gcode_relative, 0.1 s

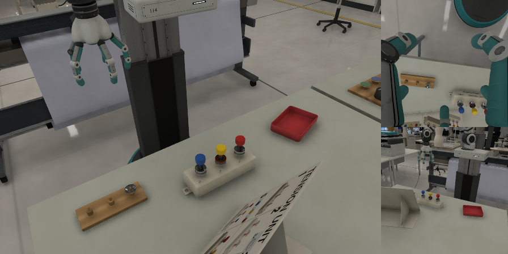R 401 -300 281, -1 0 -100, 63 78 -1, 131, tips 0 -74 147, 69 -23 147, 43 59 147, -43 59 147, -69 -23 147. Camera 1174 -367 628, -73 31 -61, 43 90 -5

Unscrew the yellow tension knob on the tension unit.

G91 G1 X17.2 Y14.7 Z-2.7 A0.0 B0.1 C-7.4 S114.4
M100 (thumb) 0.0 2.8 0.0
M100 (index) -3.3 0.9 0.0
M100 (middle) -1.8 -2.5 0.0
M100 (ring) 1.8 -2.5 0.0
M100 (little) 3.3 1.0 0.0
